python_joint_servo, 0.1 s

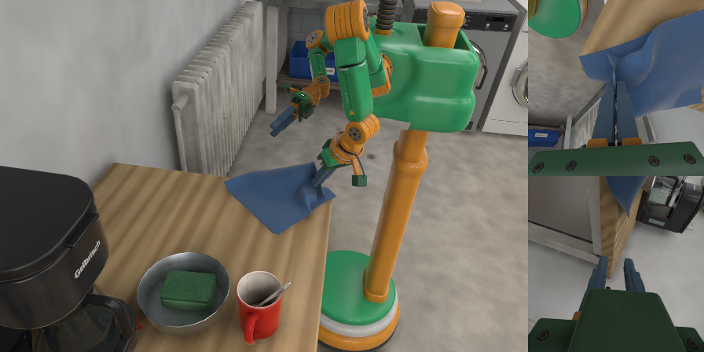R joints 63 39 -117 131 -42 -43 -2, 313 72 907, 50 83 -26, -1 30 95, 22. L joints 157 31 99 144 66 45 -20, 167 283 897, 35 -31 -88, 77 63 8, 2. Torso joints 770. Camera 145 1094 1516, 15 -78 -60, -98 -20 1
right.servo_j([1.096, 0.686, -2.045, 2.282, -0.732, -0.756, -0.031])
right.gripper.move(0.022)
left.servo_j([2.744, 0.533, 1.734, 2.508, 1.145, 0.783, -0.356])
left.gripper.move(0.002)
torso.move(0.770)

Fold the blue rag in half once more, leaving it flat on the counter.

right.servo_j([1.094, 0.687, -2.046, 2.281, -0.734, -0.758, -0.031])
left.servo_j([2.741, 0.640, 1.685, 2.514, 1.206, 0.802, -0.489])
left.gripper.move(0.000)
